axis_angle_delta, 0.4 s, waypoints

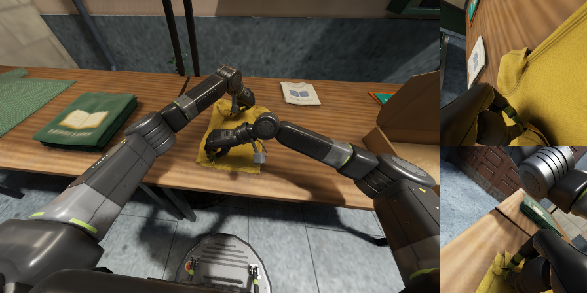R 421 78 849, -2 33 -94, -4 94 33, 0, tips 15 37 124, 16 53 126, 7 44 67, -10 41 59, -22 41 52. L 695 -17 850, 37 24 -90, -26 95 14, 0, tips 15 -39 124, 17 -54 126, 6 -44 67, -10 -41 60, -21 -41 54. Base. Camera 132 9 1294, 60 8 -79, 11 -99 -1

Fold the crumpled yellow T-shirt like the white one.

right position: 0.0 0.0 0.0; gripper: 1.4; thumb: 0.0 -1.1 0.0; index: -0.2 1.5 -0.1; middle: 0.0 -0.1 0.6; ring: 0.0 -0.1 0.5; little: 0.1 -0.1 0.5
left position: 0.0 0.0 0.0; gripper: 1.4; thumb: 0.0 1.2 0.0; index: -0.2 -1.3 -0.1; middle: 0.0 0.1 0.6; ring: 0.0 0.1 0.5; little: 0.0 0.1 0.5
base: 0.0 0.0 0.0
